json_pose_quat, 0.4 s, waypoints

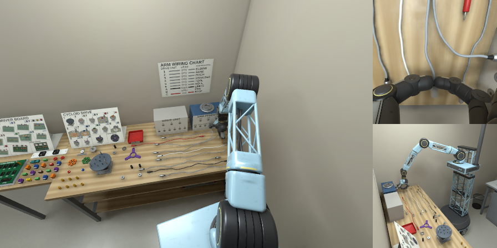R 752 -362 64, 4 -10 -99, 99 -14 5, 0, tips 0 -14 158, 30 123 159, 0 8 161, -30 123 158. Base. Camera 17 178 1075, 67 -22 -71, -31 -95 0
{"arm": {"position": [0.752, -0.362, 0.064], "rotation": [0.050, 0.756, 0.652, -0.016], "gripper": 0.000, "thumb": [0.000, -0.014, 0.158], "index": [0.030, 0.123, 0.159], "middle": [0.000, 0.008, 0.161], "ring": [-0.030, 0.123, 0.158]}, "base": [0.000, 0.000, 0.000]}

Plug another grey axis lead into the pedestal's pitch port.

{"arm": {"position": [0.767, -0.362, 0.060], "rotation": [0.067, 0.649, 0.758, 0.003], "thumb": [0.000, -0.011, 0.156], "index": [0.030, 0.129, 0.152], "middle": [0.000, 0.003, 0.157], "ring": [-0.030, 0.130, 0.152]}, "base": [0.000, 0.000, -0.001]}
